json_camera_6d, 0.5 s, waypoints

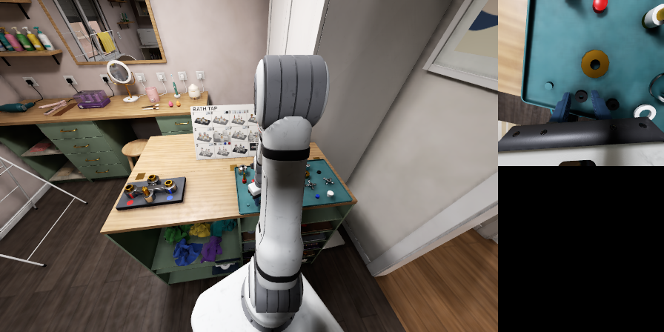R 55 157 760, 0 74 67, 87 -33 36, 36. Base. Head -31 43. Camera 657, 0 -74 -68
{"arm": {"position": [0.055, 0.157, 0.760], "rotation": [-0.489, -0.587, 0.646, 0.872, -0.330, 0.361], "gripper": 0.036}, "base": [0.000, 0.000, 0.000], "head": [-0.539, 0.745]}

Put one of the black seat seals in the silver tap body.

{"arm": {"position": [0.055, 0.157, 0.760], "rotation": [-0.489, -0.586, 0.646, 0.872, -0.330, 0.361], "gripper": 0.012}, "base": [0.000, 0.000, 0.000], "head": [-0.537, 0.745]}
